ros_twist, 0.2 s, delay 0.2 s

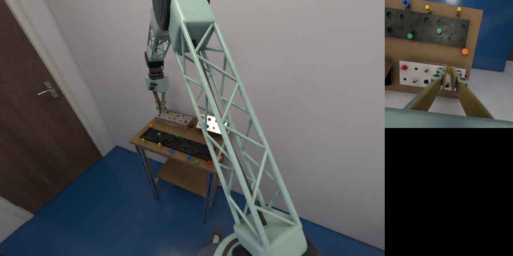R 926 79 994, -1 1 -100, 71 71 0, 12. Base. Head -21 39. Camera 60 179 1523, 72 -28 -63, -36 -93 0

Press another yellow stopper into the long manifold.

twist: {linear: {x: 0.003, y: -0.008, z: -0.043}, angular: {x: 0.00, y: 0.00, z: 0.00}}
gripper: {position: 0.010}
cmd_vel: {linear: {x: 0.000, y: 0.000}, angular: {z: 0.00}}
head: {pan: 0.00, tilt: 0.00}
